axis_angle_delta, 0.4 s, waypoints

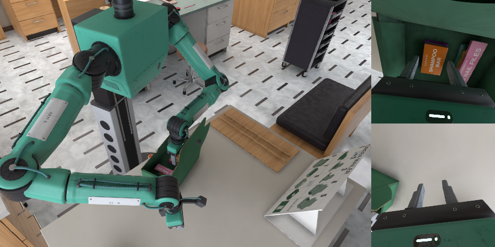R 514 -417 173, 9 17 -98, 56 -83 -9, 40. L 328 -94 35, 0 0 -100, -2 -100 0, 64. Base. Camera 723 -773 1014, -34 64 -69, 88 47 1

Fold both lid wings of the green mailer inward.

right position: 0.0 0.0 0.0
left position: -0.2 0.9 6.8; rotation: -0.09 0.09 -0.99 2.7
base: 0.0 0.0 0.0
